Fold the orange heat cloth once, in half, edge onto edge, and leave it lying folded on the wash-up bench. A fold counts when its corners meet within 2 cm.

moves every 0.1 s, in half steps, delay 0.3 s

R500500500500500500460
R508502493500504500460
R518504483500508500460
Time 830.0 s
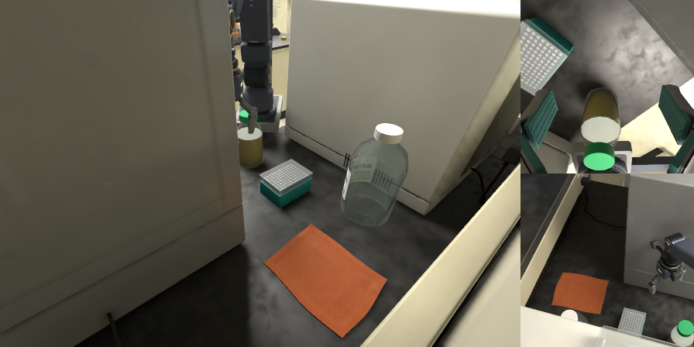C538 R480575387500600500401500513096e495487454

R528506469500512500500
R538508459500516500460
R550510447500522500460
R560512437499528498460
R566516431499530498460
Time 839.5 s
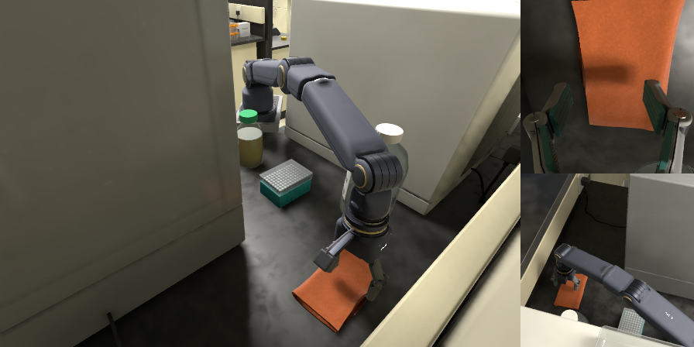C538 R540611315503600491434509574070e519545392

R483440531
R483448531
R486460527
R489470520
R494484510
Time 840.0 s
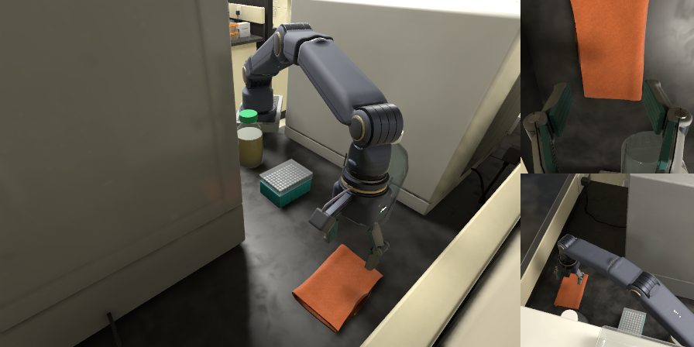C538 R537596321503599490434509574070e517531397

hold
hold
hold
hold
hold
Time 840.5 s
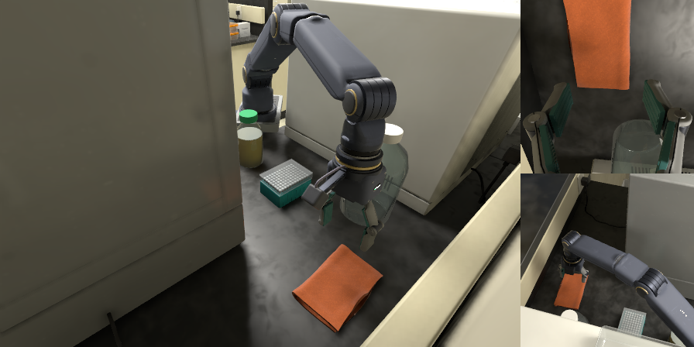C538 R535590324503600490434509575070e515523401

hold
hold
hold
hold
hold
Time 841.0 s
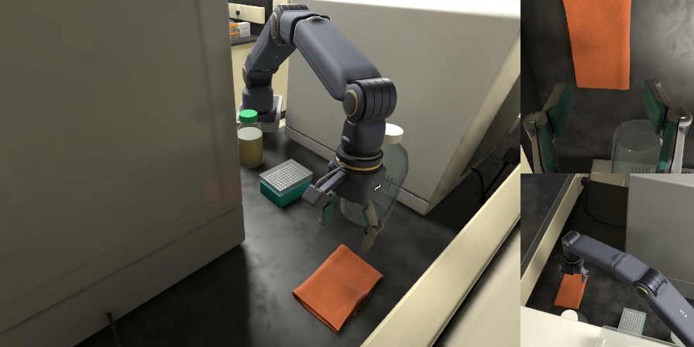C538 R535590324503600491434509575070e515523401

hold
hold
hold
hold
hold
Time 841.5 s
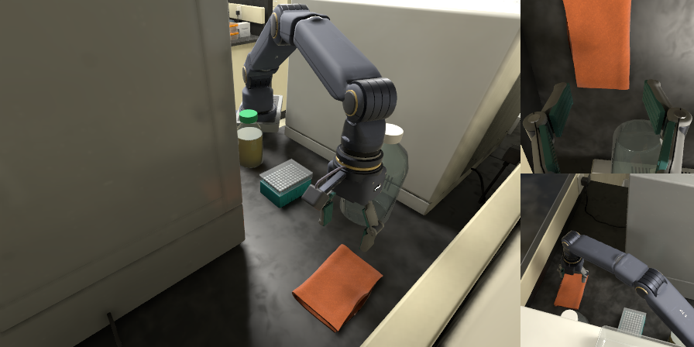C538 R535590324503600491434509575070e515523401

done
